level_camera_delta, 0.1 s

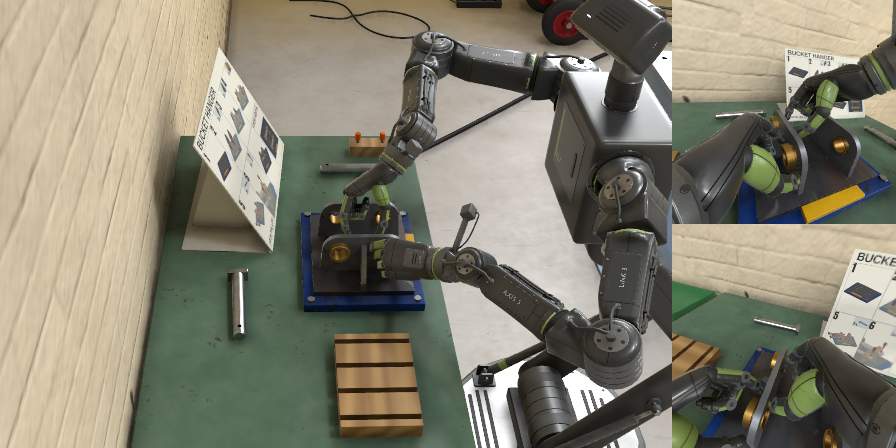R 92 1105 1408, 2 86 -50, -100 0 -5, 30, tips 15 16 124, 15 78 126, 7 44 74, -10 40 66, -22 39 60. L 146 1133 1376, -20 66 73, 97 25 5, 32, tips 15 -14 124, 15 -79 125, 6 -44 74, -10 -40 66, -22 -39 59. Base. Camera 2072, 2 61 79, 100 -3 0

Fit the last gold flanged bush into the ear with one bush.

R500500500500500500501t502499500i500500500m500500500r500500500l500500500 L500500496500500500499t500500500i500500500m500500500r500500500l500500499 B500500500
